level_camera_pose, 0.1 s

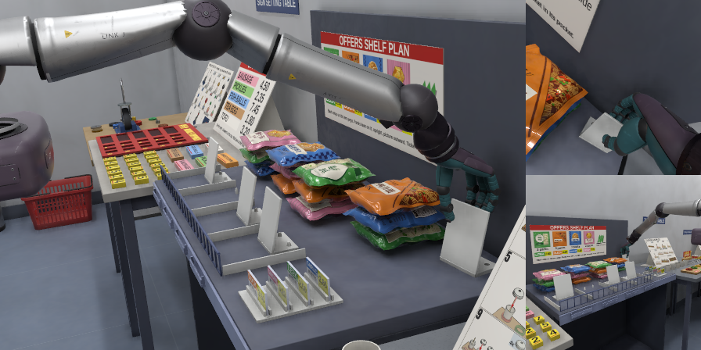R 314 427 1066, 0 100 1, 89 0 45, 30, tips 15 24 125, 21 69 126, 4 69 125, -13 70 121, -28 72 109. Base. Camera 527, -3 30 95, 100 8 0
R579607516500600501589500545030t500500500i500500500m500500500r500500500l500500500 B500500500

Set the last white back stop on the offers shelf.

R578609516500600501589499545030
